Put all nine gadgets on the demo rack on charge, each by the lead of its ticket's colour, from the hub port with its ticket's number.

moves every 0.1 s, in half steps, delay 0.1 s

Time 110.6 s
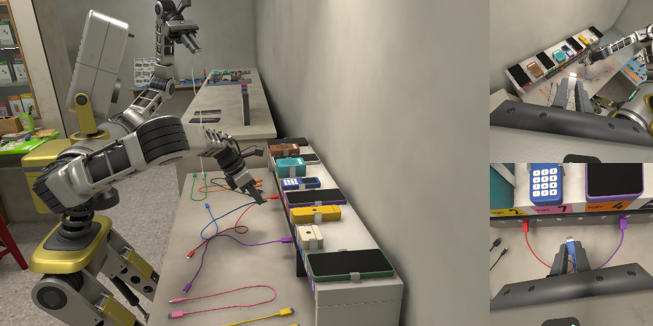C521 R506631484549587509517501401015e458554416 L457522569552565444426501433015e413556609

R539560489500520500500
R534554493500516500500
R524538496500510500500e509522520
R515522499500506500500
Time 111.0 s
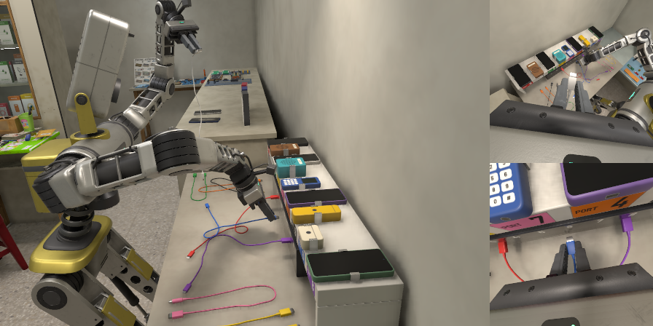C521 R513641483549587503506500400015e461561421 L457522569552565444426501433015e414556609

R506508500
hold
R500500500
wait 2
R502498499
R503496497
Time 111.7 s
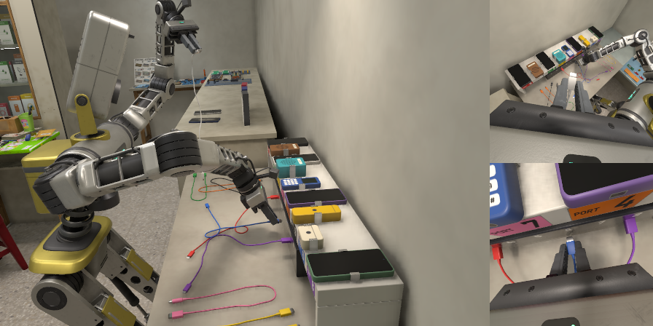C521 R513641483549587503505500400015e461561421 L457522569552565444426501433015e414556609

R505496496
R505496496497502499500
hold
R502500499500500500500
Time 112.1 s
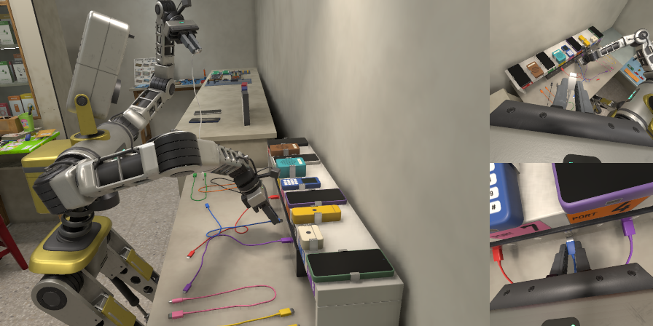C521 R514640482550587502505499400015e461561421 L457522569552565444426501433015e414556609

R504500499
R504500501
R504500501
R504502501
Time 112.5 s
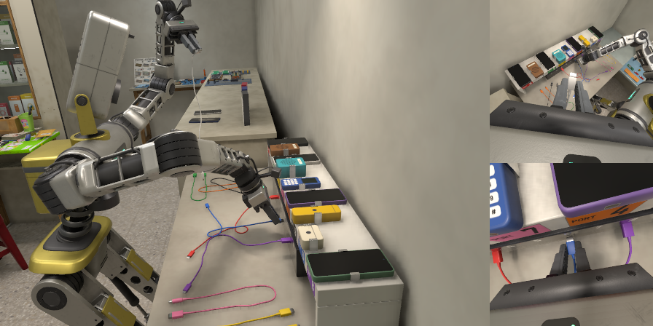C521 R515640482550587502505500400015e461562421 L457522569552565444426501433015e414556609

R504502501
R504500501
R504500501
R506500500
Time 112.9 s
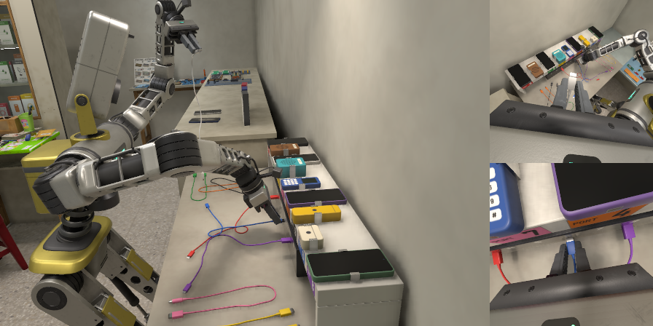C521 R516640482549587502505500400015e461562421 L457522569552565444426501433015e414556609

R508500499
R508500499
R510500499
hold
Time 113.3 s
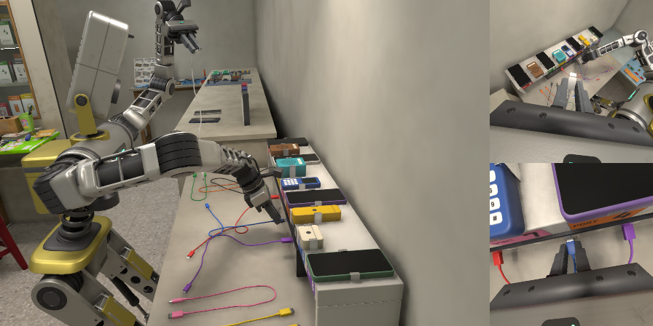C521 R516640482549587502505500400015e461562422 L457522569552565444426501433015e414556609

R510500499
R513500500
hold
R515500499
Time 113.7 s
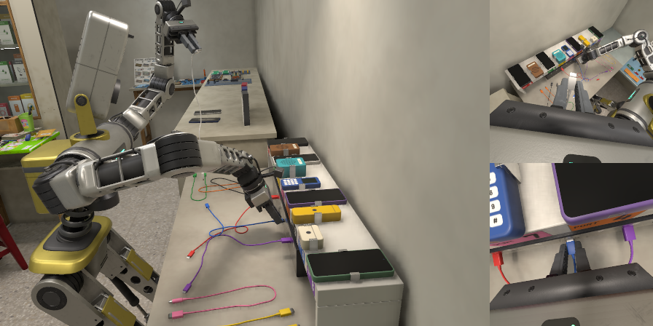C521 R516640482548587502505500400015e462563422 L457522569552565444426501433015e414556609

R516502499
R516502499
R515502499
R515500499
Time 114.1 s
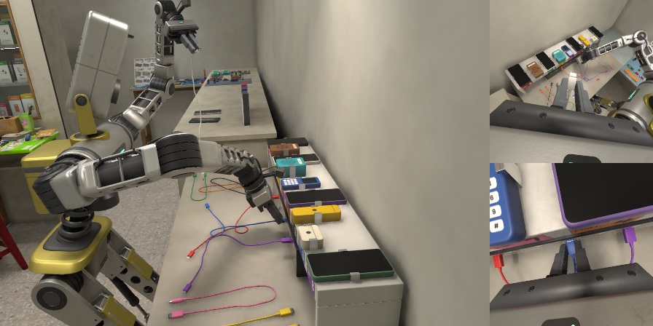C521 R518640482549587502505500400015e462563422 L457522569552565444426501433015e414556609

hold
hold
R510500499
R506500500
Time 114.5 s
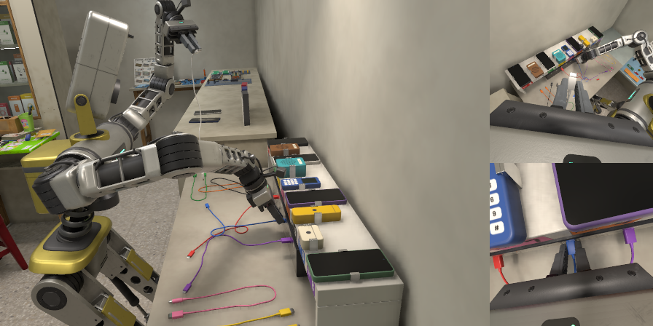C521 R518640482548587502505500400015e462563422 L457522569552565444426501433015e414556609

R502500499
R499500498
hold
hold
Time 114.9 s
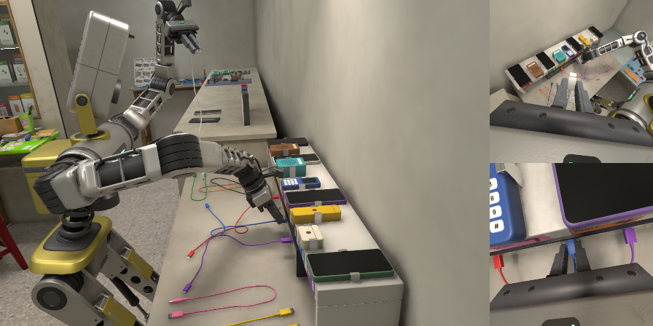C521 R518640482550587503505500400015e462563422 L457522569552565444426501433015e414556609

hold
hold
hold
R499500496
hold
hold
R500500500500500500500
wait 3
R500500500500500500514
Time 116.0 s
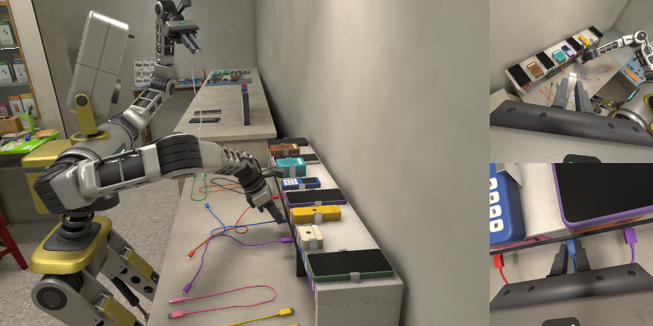C521 R518640482550587503505500400015e462563421 L457522569552565444426501433015e414556609

R500500500500500500512
hold
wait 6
R501500502498502501500
hold
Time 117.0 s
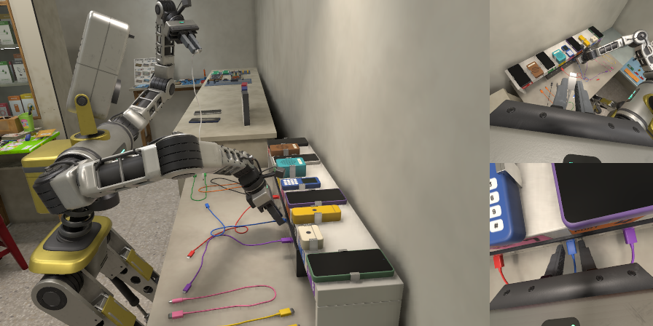C521 R518640482550587502505500400027e462563422 L457522569552565444426501433015e414556609

R500500500500500500500
hold
hold
hold
